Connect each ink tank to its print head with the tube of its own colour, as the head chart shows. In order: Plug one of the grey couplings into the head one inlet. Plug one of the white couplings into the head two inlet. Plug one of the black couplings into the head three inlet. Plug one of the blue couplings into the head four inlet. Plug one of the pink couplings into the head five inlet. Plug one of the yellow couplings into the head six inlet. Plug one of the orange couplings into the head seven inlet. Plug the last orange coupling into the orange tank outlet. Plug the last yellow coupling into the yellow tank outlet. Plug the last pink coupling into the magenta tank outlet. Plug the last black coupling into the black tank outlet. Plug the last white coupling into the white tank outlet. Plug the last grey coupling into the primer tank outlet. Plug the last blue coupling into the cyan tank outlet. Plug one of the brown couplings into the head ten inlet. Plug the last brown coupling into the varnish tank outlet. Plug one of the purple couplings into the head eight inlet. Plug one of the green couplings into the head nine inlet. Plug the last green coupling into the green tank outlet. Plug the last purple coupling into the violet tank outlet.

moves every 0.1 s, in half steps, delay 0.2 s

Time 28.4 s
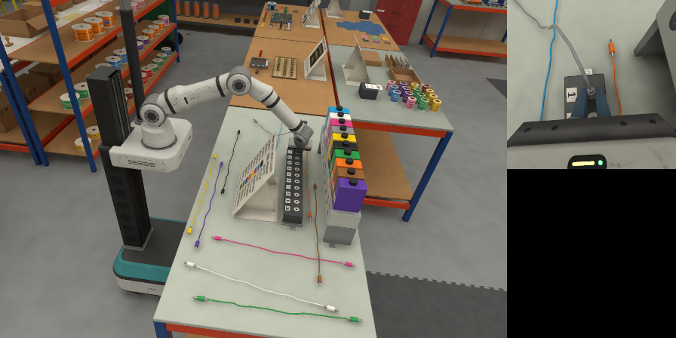C538 R573746609507582557599499488022e495642580

hold
hold
R500498500
R500488496
R498474492
R496456486498502502500
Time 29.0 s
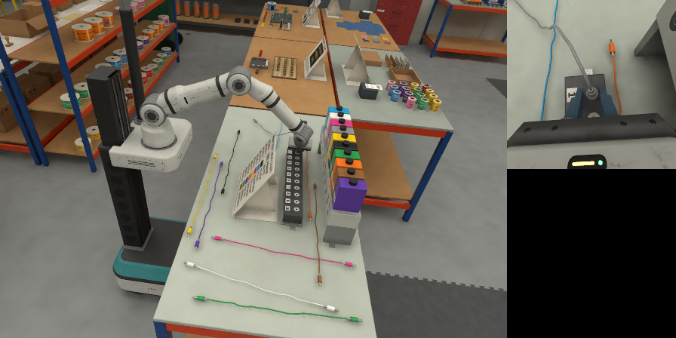C538 R574746609507582557599500488027e495641580

R496440480498504504500
R494426472496506508500
R490418466492508510500
R486412462490512514500
R482412460490516518500
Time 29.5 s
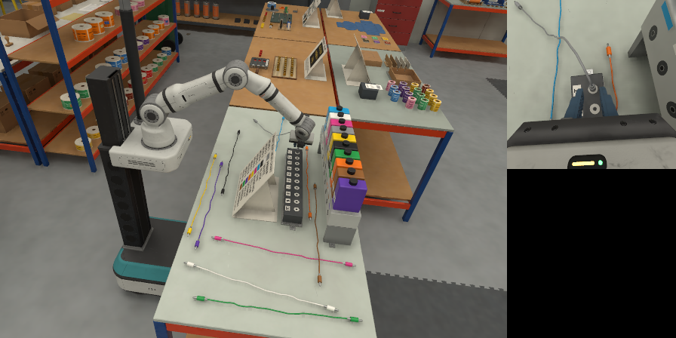C538 R573731603506584555599503485027e489631578

R480416458488516518500
R480420456488516518500
R474428452488516518500
R468438446488516518500
R460450438488516518500
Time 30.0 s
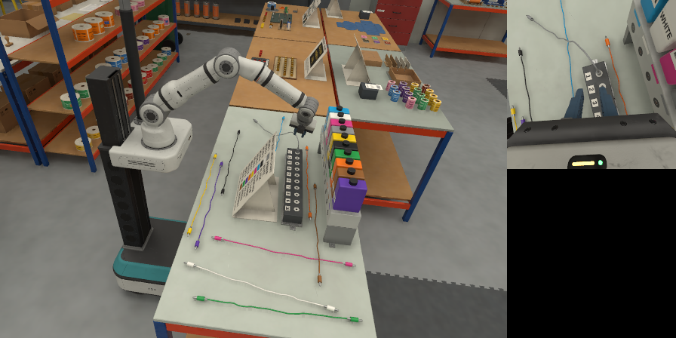C538 R567708592500589545594516469027e481620576

R454458432488516518500
R451462426488516518500
R449460424488516518500
R449460424488516520500
R449460424488516520500
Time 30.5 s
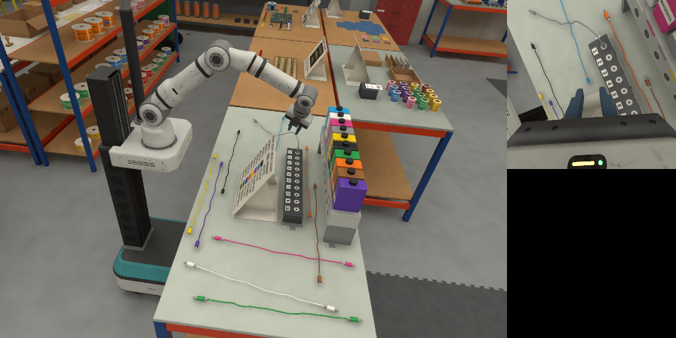C538 R555696574491593536584527453027e473612570

R451464424488514518500
R451462426488514518500
R449460426488516518500
R449460424488516518500
R449468424488516518500
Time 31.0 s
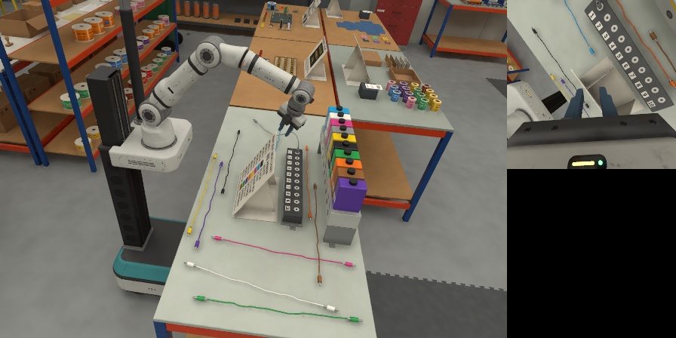C538 R541685554479594528571534438027e467608564

R449480424488516518500
R449496424488516518500
R447512426488516518500
R446524428488514518500
R446530430488514518500
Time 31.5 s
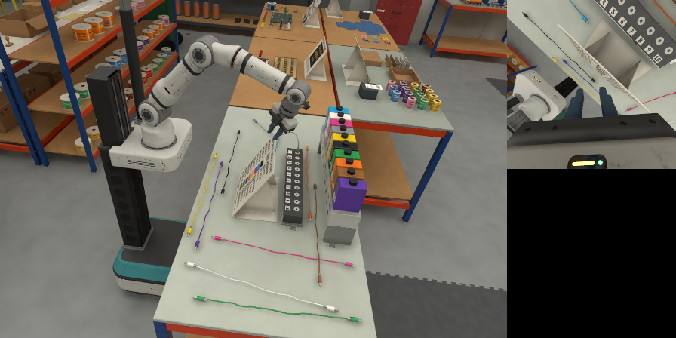C538 R527680534468592523554537424027e463607558

R446532428490514516500
R446534428490514516500
R443534426488514518500
R444534426488516518500
R443534426488516516500
